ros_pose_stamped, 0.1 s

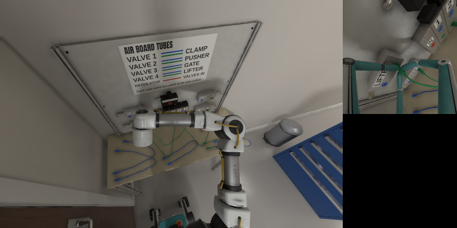R 709 18 237, 81 -1 -58, -58 1 -81, 10, tips 0 -11 166, 10 5 166, -11 6 166. Base. Head -16 53. Camera 219 -26 865, 57 -17 -80, -28 -96 0
pose: {position: {x: 0.7088, y: 0.0185, z: 0.2369}, orientation: {x: -0.625, y: 0.633, z: -0.324, w: 0.322}}
gripper: {position: 0.0103}
thumb: {thumb_x: 0.0000, thumb_y: -0.0112, thumb_z: 0.1655}
index: {index_x: 0.0096, index_y: 0.0054, index_z: 0.1662}
middle: {middle_x: -0.0111, middle_y: 0.0058, middle_z: 0.1657}
base: {forward: 0.0000, left: 0.0000, turn_left: 0.000}
head: {pan: -0.287, tilt: 0.930}

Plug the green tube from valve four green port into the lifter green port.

pose: {position: {x: 0.7103, y: 0.0181, z: 0.2408}, orientation: {x: -0.623, y: 0.632, z: -0.327, w: 0.326}}
gripper: {position: 0.0000}
thumb: {thumb_x: 0.0000, thumb_y: -0.0061, thumb_z: 0.1621}
index: {index_x: 0.0007, index_y: 0.0005, index_z: 0.1617}
middle: {middle_x: -0.0022, middle_y: 0.0011, middle_z: 0.1613}
base: {forward: 0.0001, left: 0.0000, turn_left: 0.000}
head: {pan: -0.288, tilt: 0.931}
